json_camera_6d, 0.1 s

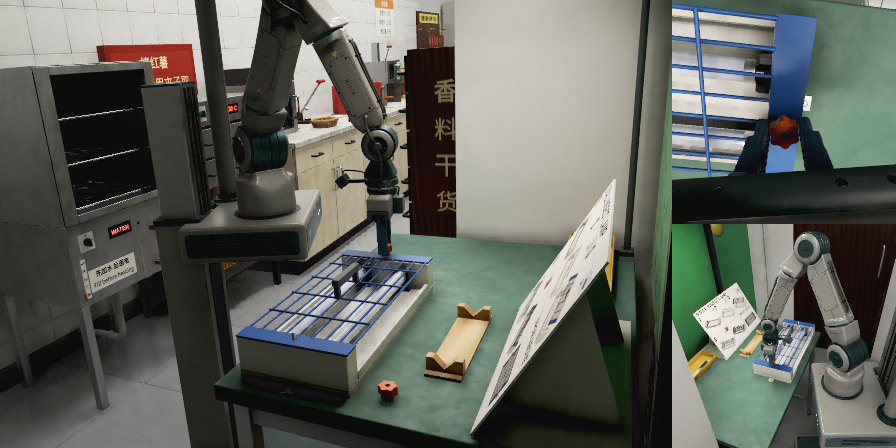R 105 48 1238, 7 96 28, 25 -29 92, 28. Base. Camera 485, -7 -96 -28
{"arm": {"position": [0.105, 0.048, 1.238], "rotation": [-0.965, -0.011, 0.261, 0.253, -0.288, 0.923], "gripper": 0.028}, "base": [0.000, 0.000, 0.000]}

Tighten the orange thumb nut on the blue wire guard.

{"arm": {"position": [0.107, 0.048, 1.236], "rotation": [-0.710, -0.148, 0.689, 0.701, -0.241, 0.671], "gripper": 0.018}, "base": [0.000, 0.000, 0.000]}
